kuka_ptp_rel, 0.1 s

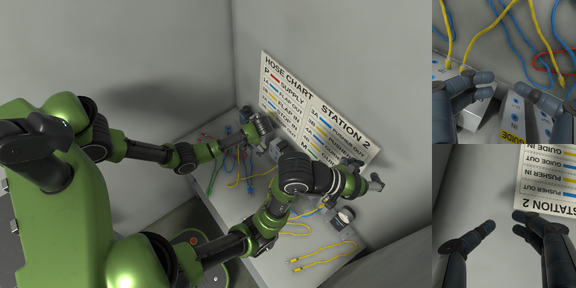R joints 1 42 130 -38 -101 -118, 644 -296 608, 82 0 -57, -15 97 -21, 24, tips 0 -21 145, 12 20 147, -12 20 147. L joints -11 31 66 -28 -110 -67, 639 136 118, 7 -17 -98, -31 93 -18, 25, tips 0 22 130, 12 -21 131, -12 -21 131. Torso joints 723. Base. Camera 212 -380 1277, 22 48 -85, 83 -54 -10

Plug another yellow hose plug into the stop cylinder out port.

R: GRIP(23.8)
L: PTP_REL {A1 1.22, A2 0.12, A3 -2.13, A4 -0.42, A5 -0.50, A6 2.48}
L: GRIP(26.8)
